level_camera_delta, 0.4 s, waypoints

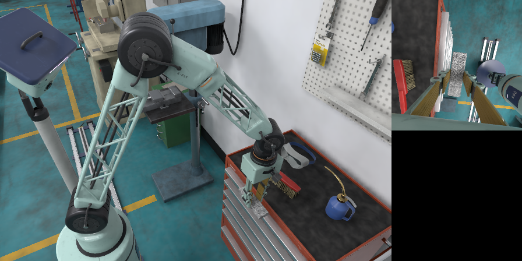R 209 920 662, -2 100 1, -90 -2 -44, 43. Base. Camera 1405, -2 65 76, 100 2 0

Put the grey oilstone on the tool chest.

R653510458499500497490 B500500500
